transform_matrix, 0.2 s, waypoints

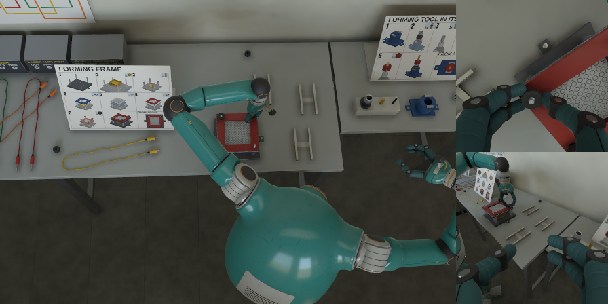R 399 -216 322, 23 86 -45, 97 -24 4, 40, tips 0 -29 146, 12 28 146, -12 28 146. L 379 331 101, -1 1 -100, -99 15 1, 17, tips 0 19 145, 12 -16 146, -12 -15 146. Base. Camera -351 137 1784, 31 12 -94, 47 -88 4
right matrix: 0.070 0.971 0.230 0.399 0.449 -0.237 0.862 -0.216 0.891 0.042 -0.452 0.322; gripper: 0.040; thumb: 0.000 -0.029 0.146; index: 0.012 0.028 0.146; middle: -0.012 0.028 0.146
left matrix: -0.149 -0.989 -0.013 0.379 -0.989 0.149 0.007 0.331 -0.005 0.014 -1.000 0.101; gripper: 0.017; thumb: 0.000 0.019 0.145; index: 0.012 -0.016 0.146; middle: -0.012 -0.015 0.146
base: 0.000 0.000 0.000

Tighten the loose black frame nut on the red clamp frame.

right matrix: 0.071 0.971 0.230 0.399 0.448 -0.237 0.862 -0.217 0.891 0.042 -0.452 0.321
left matrix: -0.381 -0.925 -0.005 0.380 -0.925 0.381 -0.001 0.328 0.003 0.004 -1.000 0.102; gripper: 0.002; thumb: 0.000 -0.007 0.133; index: 0.012 0.001 0.139; middle: -0.012 0.000 0.140
